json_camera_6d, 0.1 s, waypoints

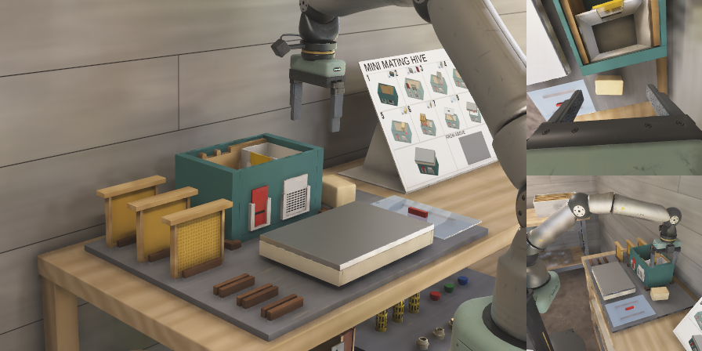R 100 -109 1580, -3 96 29, -61 -25 75, 102. Base. Camera 554, 3 -95 -30
{"arm": {"position": [0.100, -0.109, 1.580], "rotation": [-0.794, 0.158, -0.587, -0.607, -0.250, 0.754], "gripper": 0.102}, "base": [0.000, 0.000, 0.000]}

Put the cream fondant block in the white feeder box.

{"arm": {"position": [0.101, -0.108, 1.579], "rotation": [-0.798, 0.161, -0.581, -0.602, -0.255, 0.756], "gripper": 0.102}, "base": [0.021, 0.011, -0.064]}
